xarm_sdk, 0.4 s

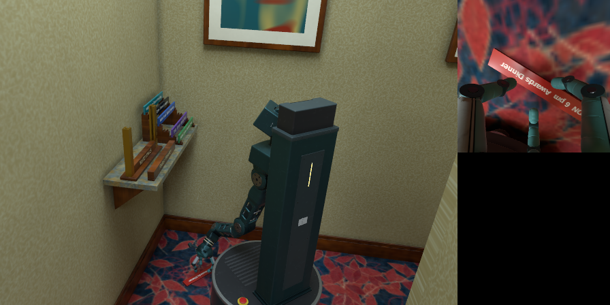R 381 146 52, -3 16 -99, 17 -97 -17, 67, tips 0 -42 149, 36 21 149, -36 21 149. Base. Camera -1032 936 1529, 76 -50 -42, -53 -85 5
arm.set_servo_cartesian([381.1, 146.0, 51.5, -170.5, -0.1, 9.6])
arm.set_gripper_position(386)
arm.move_thumb(0.0, -41.5, 149.3)
arm.move_index(36.4, 21.0, 149.3)
arm.move_middle(-36.4, 21.0, 149.3)
base.move(0.0, 0.0, 0.0)

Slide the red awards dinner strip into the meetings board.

arm.set_servo_cartesian([381.1, 147.1, 45.6, -171.0, -0.2, 9.4])
arm.set_gripper_position(382)
arm.move_thumb(0.0, -41.9, 149.2)
arm.move_index(36.1, 21.4, 149.4)
arm.move_middle(-36.1, 21.4, 149.4)
base.move(-0.2, 0.0, 0.0)
